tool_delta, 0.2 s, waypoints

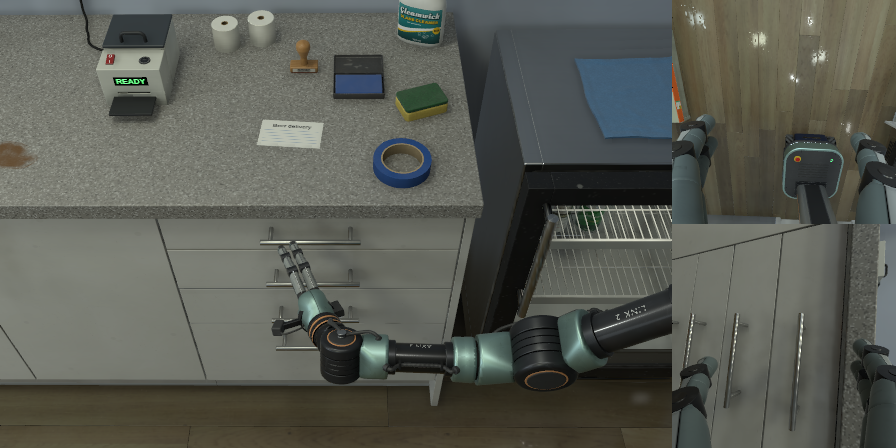R -91 1122 797, -36 35 86, -14 -94 33, 126, tips 0 -75 145, 12 74 146, -12 74 147. L -54 1054 88, 0 100 0, 1 0 100, 126, tips 0 75 145, 12 -74 147, -12 -74 147. Camera 1172, -1 77 64, 100 1 0

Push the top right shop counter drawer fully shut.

done
